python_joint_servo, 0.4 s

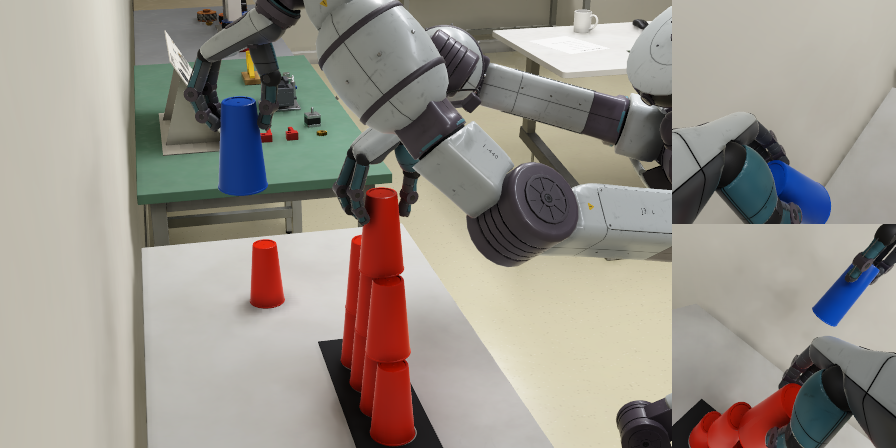R joints 140 10 -75 96 -108 89 -118, 700 225 381, 0 1 -100, 92 40 0, 51, tips 22 20 153, 29 91 155, 5 91 154. L joints 138 33 -48 62 63 -101 13, 908 301 558, 0 0 -100, -99 14 0, 51, tips 21 -20 153, 30 -91 154, 6 -91 154. Torso joints 270. Base. Camera 657 1653 964, 7 -92 -39, -100 -7 -2
right.servo_j([2.439, 0.181, -1.307, 1.676, -1.890, 1.546, -2.060])
right.gripper.move(0.051)
right.move_thumb(0.022, 0.020, 0.153)
right.move_index(0.029, 0.091, 0.155)
right.move_middle(0.005, 0.091, 0.154)
left.servo_j([2.414, 0.571, -0.846, 1.090, 1.098, -1.763, 0.228])
left.gripper.move(0.051)
left.move_thumb(0.021, -0.020, 0.153)
left.move_index(0.030, -0.091, 0.154)
left.move_middle(0.006, -0.091, 0.154)
torso.move(0.270)
base.move(0.000, 0.000, 0.000)

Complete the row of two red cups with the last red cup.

right.servo_j([2.440, 0.181, -1.306, 1.675, -1.888, 1.547, -2.061])
right.gripper.move(0.061)
right.move_thumb(0.022, 0.013, 0.153)
right.move_index(0.030, 0.098, 0.155)
right.move_middle(0.005, 0.098, 0.154)
left.gripper.move(0.036)
left.move_thumb(0.021, -0.026, 0.153)
left.move_index(0.030, -0.089, 0.154)
left.move_middle(0.006, -0.089, 0.154)
